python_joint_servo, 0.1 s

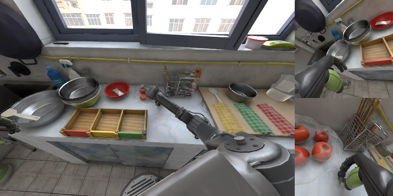R joints 33 29 -32 90 2 -105 86, 525 -333 37, 0 -2 -100, 37 -93 2, 19, tips 15 28 124, 24 61 125, 6 62 126, -10 42 56, -22 41 51. L joints 104 82 -98 116 71 -65 40, 464 373 242, 0 0 -100, -100 -3 0, 34, tips 15 -22 125, 24 -71 126, 6 -71 126, -10 -40 66, -21 -39 60. Torso joints 422. Base. Head -25 45. Camera 96 -33 613, 64 -30 -71, -42 -91 0
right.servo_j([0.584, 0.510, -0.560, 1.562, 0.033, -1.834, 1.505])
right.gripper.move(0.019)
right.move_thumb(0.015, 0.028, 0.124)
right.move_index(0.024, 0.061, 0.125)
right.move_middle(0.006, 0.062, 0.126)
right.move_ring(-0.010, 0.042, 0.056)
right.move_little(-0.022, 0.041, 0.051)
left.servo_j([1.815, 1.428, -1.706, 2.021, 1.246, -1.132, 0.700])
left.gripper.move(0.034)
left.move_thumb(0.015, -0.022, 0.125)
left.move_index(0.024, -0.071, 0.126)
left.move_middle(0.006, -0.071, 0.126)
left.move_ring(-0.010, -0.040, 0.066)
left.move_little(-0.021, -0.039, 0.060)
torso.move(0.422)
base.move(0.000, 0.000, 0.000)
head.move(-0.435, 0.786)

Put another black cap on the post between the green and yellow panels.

right.servo_j([0.576, 0.571, -0.570, 1.670, 0.092, -1.833, 1.438])
right.gripper.move(0.005)
right.move_thumb(0.016, 0.038, 0.122)
right.move_index(0.023, 0.058, 0.124)
right.move_middle(0.006, 0.057, 0.124)
right.move_ring(-0.010, 0.042, 0.057)
right.move_little(-0.021, 0.041, 0.051)
left.servo_j([1.814, 1.429, -1.706, 2.022, 1.245, -1.131, 0.701])
left.move_index(0.024, -0.070, 0.126)
